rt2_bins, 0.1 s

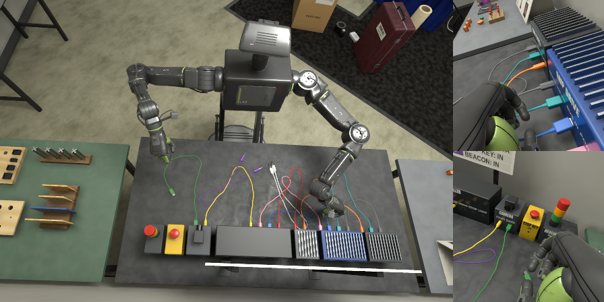R 361 -348 231, 4 38 -93, 100 -7 1, 4, tips 17 33 106, 18 61 108, 6 44 74, -10 40 66, -21 39 59. L 580 372 75, 38 3 -93, 9 -100 1, 4, tips 17 -33 107, 18 -61 108, 6 -43 74, -10 -40 66, -21 -39 60. Base. Camera 778 -172 1258, -40 5 -92, -1 100 6

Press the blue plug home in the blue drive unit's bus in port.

0 128 128 128 128 128 128 244 128 128 128 128 128 128 128 128 128 128 128 128 128 128 128 135 127 120 128 128 128 244 128 128 128 128 128 128 128 128 128 128 128 128 128 128 128 128 128 128
